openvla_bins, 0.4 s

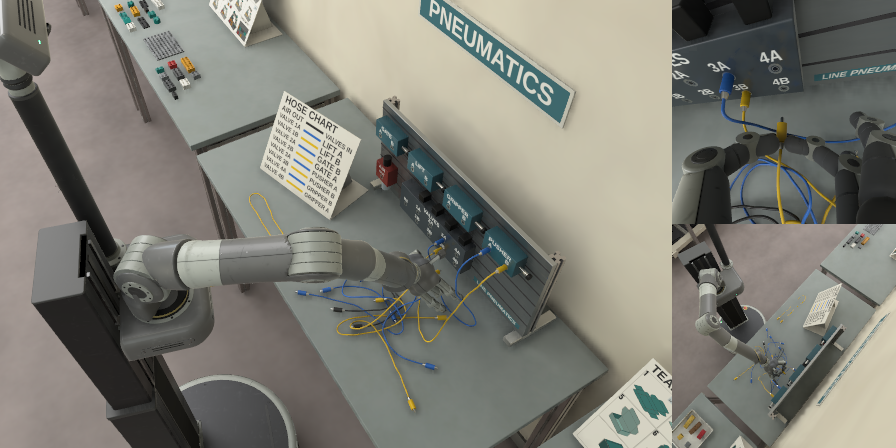R 284 150 1734, 48 11 87, 46 81 -35, 5, tips 0 -18 159, 30 94 176, 0 11 161, -30 95 176. Base. Camera 1515, -2 -64 -76

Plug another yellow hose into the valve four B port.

146 120 135 128 128 128 0 128 127 130 128 127 128 128 130 132 128 126 129 128 128 128
